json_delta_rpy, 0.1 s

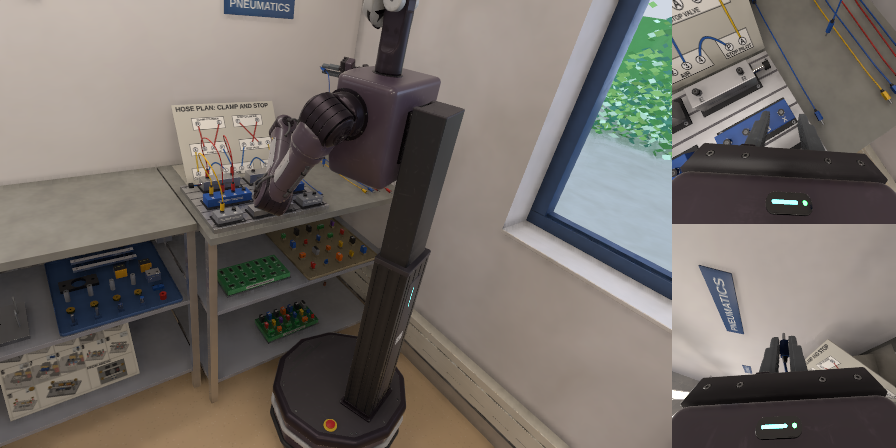R 559 -456 1270, 97 23 -1, 7 -31 -95, 13. L 424 -163 975, 34 -47 -82, -82 -58 -1, 40. Base. Camera -458 1032 1612, 43 -75 -51, -82 -56 14

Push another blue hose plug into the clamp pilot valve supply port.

{"right": {"position": {"x": -0.4, "y": 8.4, "z": 3.8}, "grip": 0.00}}
